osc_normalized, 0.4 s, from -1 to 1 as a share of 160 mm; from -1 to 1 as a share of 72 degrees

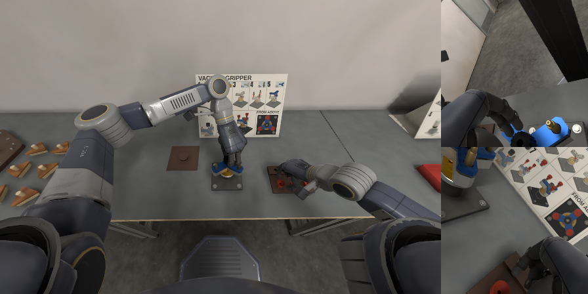R 354 -246 65, 0 0 -100, 92 39 0, 27, tips 15 18 124, 15 76 126, 6 44 74, -10 40 66, -22 39 59. L 403 -29 146, 0 0 -100, 88 48 0, 30, tips 14 -24 125, 23 -69 125, 6 -69 125, -10 -43 56, -22 -42 51. Base. Head 0 52. Camera 108 -3 589, 61 0 -79, 0 -100 0

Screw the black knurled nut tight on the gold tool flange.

[0.000, 0.005, 0.002, 0.000, 0.000, 0.000, 0.44, 0.000, 0.000, 0.000, 0.000, 0.000, 0.000, 0.000, 0.000, 0.000, 0.000, 0.000, 0.000, 0.000, 0.000, 0.000, 0.003, 0.004, 0.001, 0.005, 0.000, 0.580, 0.31, -0.001, 0.012, -0.001, 0.000, 0.004, 0.000, 0.000, 0.000, 0.000, 0.001, 0.014, 0.013, -0.003, 0.006, 0.013, 0.000, 0.000, 0.000, 0.000, 0.000]
